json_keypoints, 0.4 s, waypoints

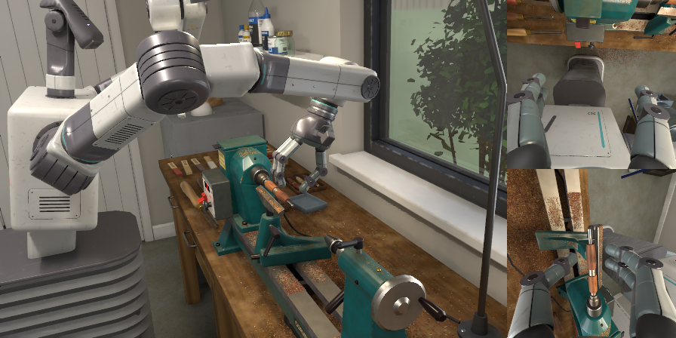R 517 -349 299, -46 0 -89, -89 0 46, 40, tips 0 -29 145, 12 28 146, -12 28 146. L 334 -62 437, 0 0 -100, 0 -100 0, 126, tips 0 75 145, 12 -74 147, -12 -74 147. Camera 166 -1223 660, 28 90 -33, 95 -32 -8
{"right": {"points": [572.2, -348.7, 406.2, 544.2, -349.1, 285.7, 490.6, -348.9, 313.2], "thumb": [0.0, -29.3, 145.2], "index": [11.5, 28.2, 146.5], "middle": [-11.5, 27.9, 146.2]}, "left": {"points": [334.6, -62.7, 556.8, 334.2, -135.4, 436.6, 334.2, 10.6, 437.0], "thumb": [0.0, 75.1, 145.4], "index": [11.5, -74.1, 146.5], "middle": [-11.5, -74.1, 146.5]}}

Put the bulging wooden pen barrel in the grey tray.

{"right": {"points": [563.6, -333.7, 390.4, 535.7, -333.8, 269.9, 482.2, -333.6, 297.2], "thumb": [0.0, -29.1, 145.2], "index": [11.5, 27.7, 146.4], "middle": [-11.5, 28.1, 146.1]}, "left": {"points": [334.5, -62.7, 556.8, 334.1, -135.5, 436.7, 334.0, 10.6, 436.9]}}
